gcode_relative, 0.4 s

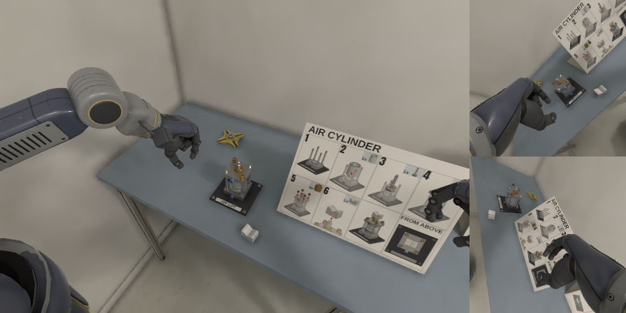R 401 -292 291, 0 0 -100, 87 50 0, 34, tips 15 22 125, 23 71 125, 6 71 125, -10 41 66, -21 39 60. L 442 228 284, 1 0 -100, -90 43 -1, 12, tips 15 -28 124, 15 -66 125, 7 -44 74, -10 -40 66, -21 -39 60. Base. Head 15 45. Camera 109 22 668, 68 18 -71, 26 -97 0

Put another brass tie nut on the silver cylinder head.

T1 G91 G1 X0.3 Y-0.9 Z-0.4 A0.0 B0.0 C0.0 S34.1
T2 G91 G1 X0.3 Y-0.9 Z0.0 A0.0 B0.0 C0.0 S11.1
M100 (base) -30.5 -123.9 12.4
